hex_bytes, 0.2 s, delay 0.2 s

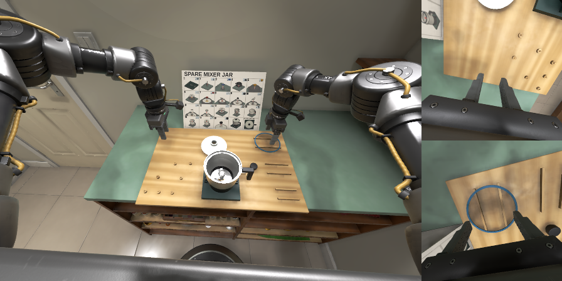R 287 544 503, 0 100 0, -4 0 -100, 86. L -196 475 449, 0 100 0, -4 0 -100, 34. Base. Camera 620, 0 76 65, 100 0 0

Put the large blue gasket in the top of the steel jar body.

7FB8048B5800800800385800800800800800800B14800800800
